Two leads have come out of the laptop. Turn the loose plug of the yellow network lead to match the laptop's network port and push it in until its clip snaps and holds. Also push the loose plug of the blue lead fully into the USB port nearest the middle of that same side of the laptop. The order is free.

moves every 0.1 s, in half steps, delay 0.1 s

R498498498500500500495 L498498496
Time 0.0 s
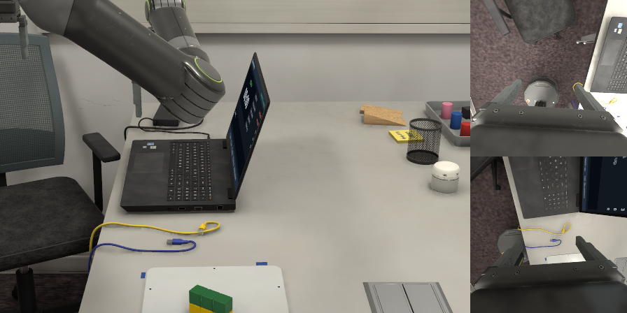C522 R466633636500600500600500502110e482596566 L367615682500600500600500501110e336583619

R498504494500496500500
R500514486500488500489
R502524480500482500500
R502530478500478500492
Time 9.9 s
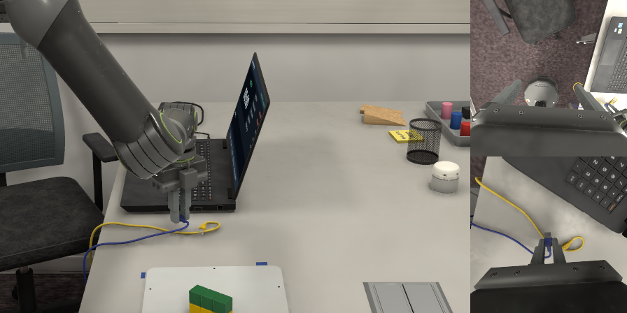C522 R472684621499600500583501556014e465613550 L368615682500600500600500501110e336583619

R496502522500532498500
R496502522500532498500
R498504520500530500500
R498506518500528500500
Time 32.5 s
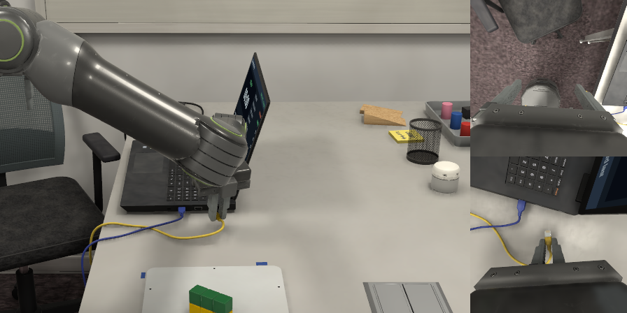C522 R491686625491597522593500537012e491614542 L367645682500600500600500501110e336613619

R504504516500528500500
R504504514500528500500
R502502514500526500500
R500502514500520500500
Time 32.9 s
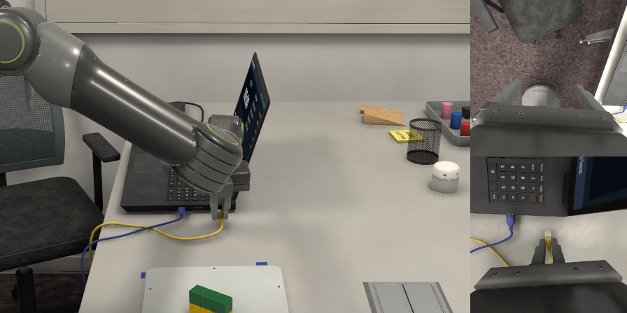C522 R493687629496597524599501513012e488619545 L367645682500600500600500501110e336613619

R498502514502512498500
R498502514
R496502512500500500500
R498502510
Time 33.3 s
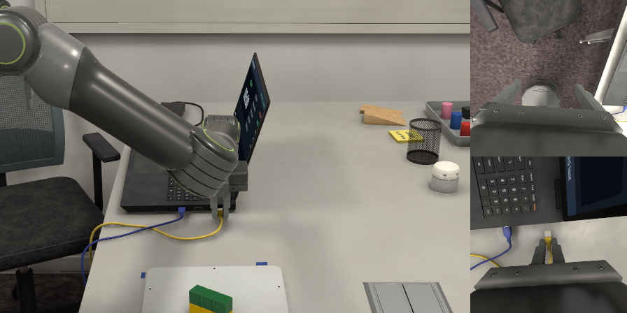C522 R493688633499597525600500505012e487621547 L367645682500600500600500501110e336613619

R498500506
hold
hold
hold
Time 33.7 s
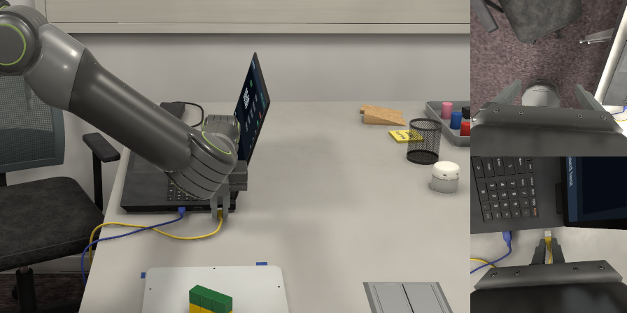C522 R493689634498597524600500506012e486623549 L367645682500600500600500501110e336613619

R500496500
R502496502
R502496504
hold
R498496500
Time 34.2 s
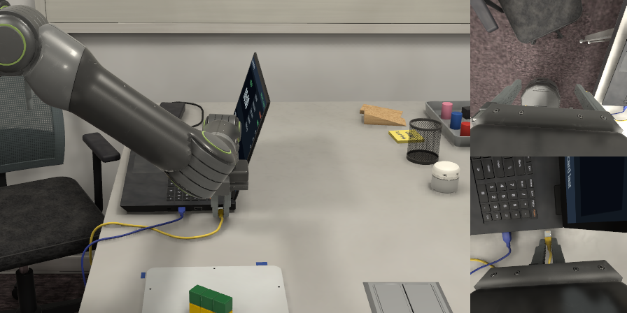C522 R493689635498597524600501506012e486622550 L368645682500600500600500501110e336613619

R498498500
R498498502
R498498502
hold
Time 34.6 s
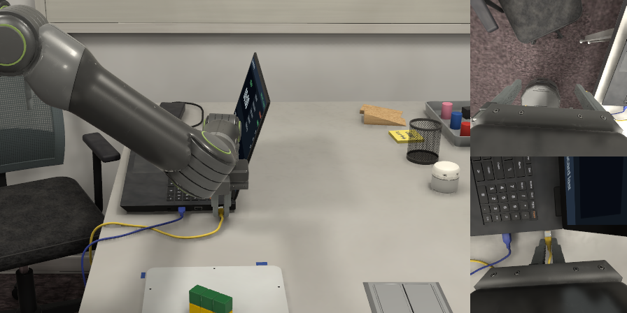C522 R493689636498597524600500506012e486623550 L367645682500600500600500501110e336613619

R498496500
R498496502
hold
R498498500
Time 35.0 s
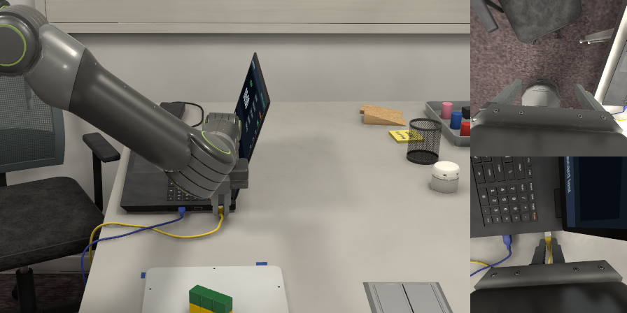C522 R493688636498597524600500506012e486623551 L367645682500600500600500501110e336613619

R498498502
hold
R498498500
R498498500
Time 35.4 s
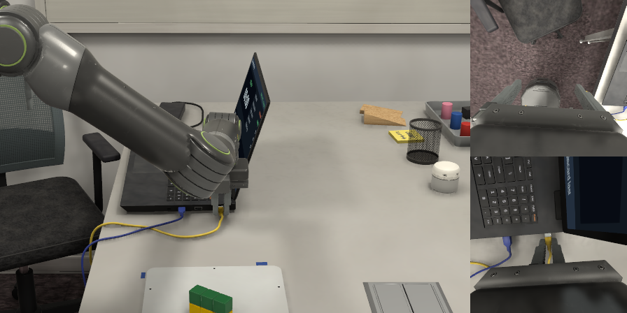C522 R493689637498597524600500506012e485623551 L367645682500600500600500501110e336613619

R498496502
hold
hold
hold
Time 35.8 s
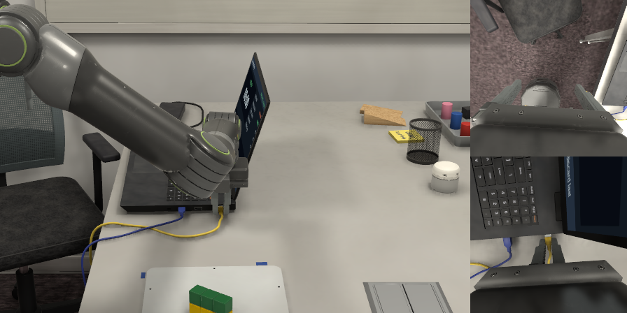C522 R493689638498597524600500506012e485624552 L367645682500600500600500501110e336613619

hold
hold
R498498500
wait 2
R500496500
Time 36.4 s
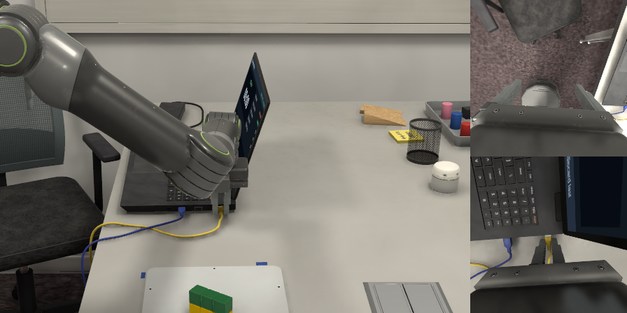C522 R493689638498597524600500506012e485624552 L367645682500600500600500501110e336613619

hold
R498498500
R498498500
R498498502
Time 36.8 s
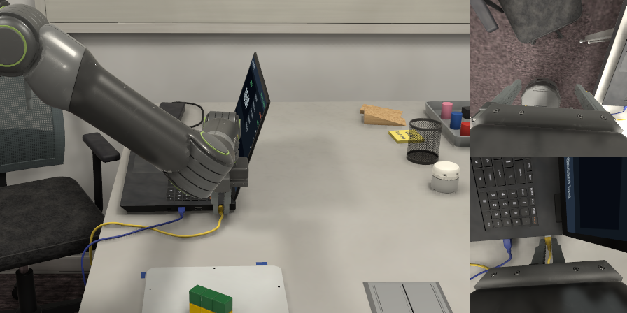C522 R493689638498597524600501506012e485624553 L368645682500600500600500501110e336613619

hold
R498498500
hold
R500496502
R500496502
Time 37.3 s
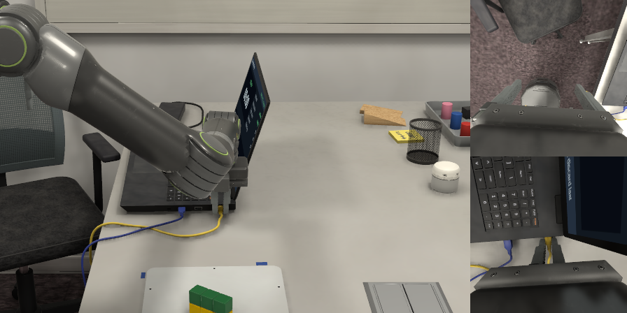C522 R493689639498597524600501506012e485624553 L367645682500600500600500501110e336613619

hold
R500496504
hold
R500496506
hold
R500496508
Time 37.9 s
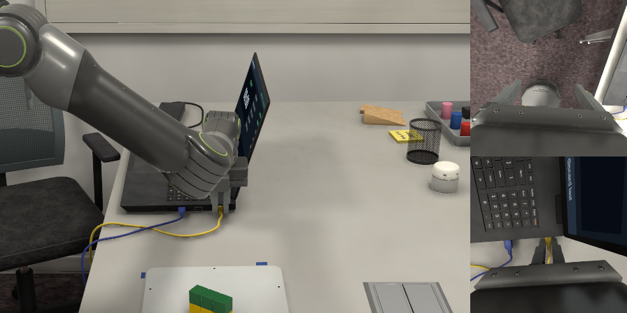C522 R493689639498597524600501506012e484625554 L367645681500600500600500501110e336613619

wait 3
R500496506
R500496502
R500496500
R500496498
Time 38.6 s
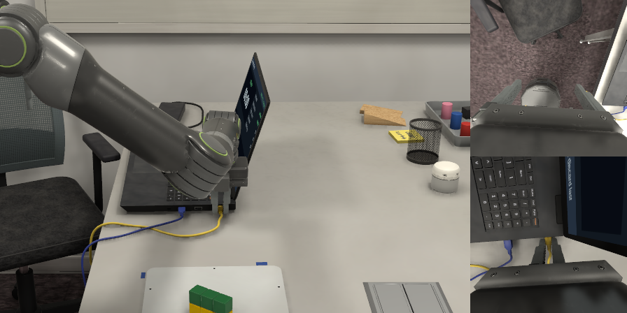C522 R493689639498597523600501506012e484625554 L367645682500600500600500501110e336613619

R500496498
R500496496
hold
hold
R500496496502498500515
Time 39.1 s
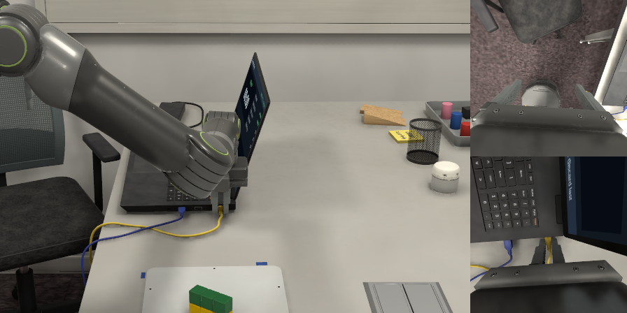C522 R493689639498597524600500506012e485624553 L367645682500600500600500501110e336613619

R500496496502498500514
hold
hold
R500498496500500500500
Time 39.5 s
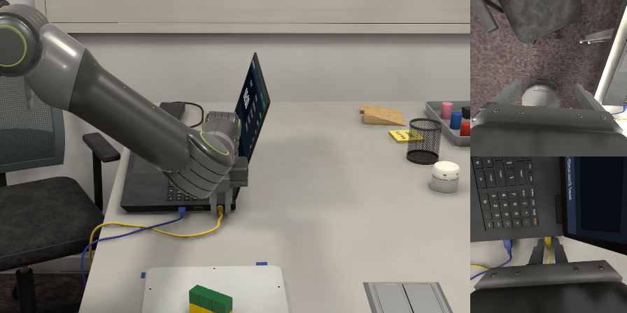C522 R493688638498597525600500506027e485624553 L368645682500600500600500501110e336613619

hold
R496494498
R496486496
R498478492
